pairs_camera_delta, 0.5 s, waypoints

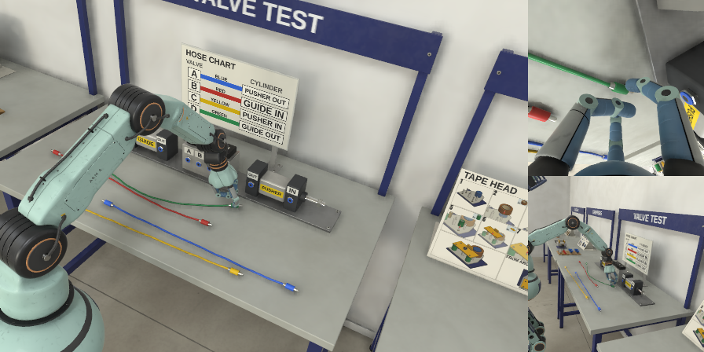R -114 83 1539, 19 77 61, 98 -20 -5, 29, tips 0 20 121, 21 12 147, -21 12 146. Base. Camera 1032, 11 -79 -60

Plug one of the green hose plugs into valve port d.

position x=+1 y=+12 z=+5 thumb thumb_x=+0 thumb_y=+0 thumb_z=-1 index index_x=+0 index_y=+0 index_z=+0 middle middle_x=+0 middle_y=+0 middle_z=+0 | base forward=+0 left=+0 turn_left=+0.0
